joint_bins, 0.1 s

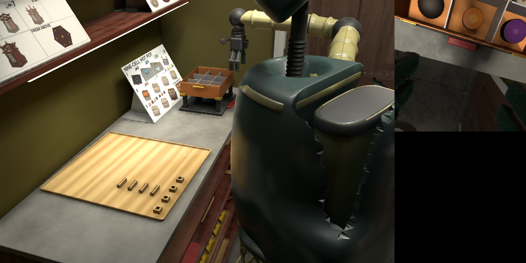R joints 117 68 67 92 -81 -91 -5, 740 -543 220, 1 -1 -100, 46 -89 1, 100. Torso joints 655. Base. Camera -477 794 828, 66 -58 -47, -67 -74 -3

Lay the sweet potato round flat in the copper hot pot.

133 135 127 140 128 124 133 255 128 128 128 128
